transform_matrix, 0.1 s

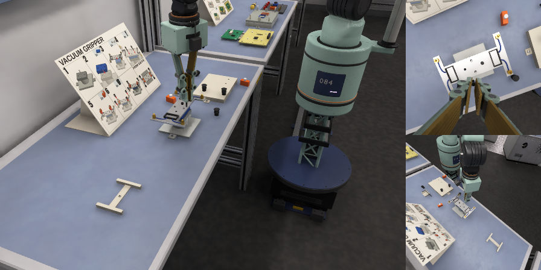R 754 -455 151, 0 0 -100, -88 47 0, 7. Base. Camera 1628 -59 682, -75 -29 -59, -36 93 0
matrix: -0.475 -0.880 0.003 0.754 -0.880 0.475 -0.004 -0.455 0.002 -0.005 -1.000 0.151; gripper: 0.007
base: 0.000 0.000 0.000

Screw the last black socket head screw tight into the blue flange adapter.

matrix: -0.188 -0.982 0.001 0.757 -0.982 0.188 -0.015 -0.467 0.015 -0.004 -1.000 0.156; gripper: 0.000
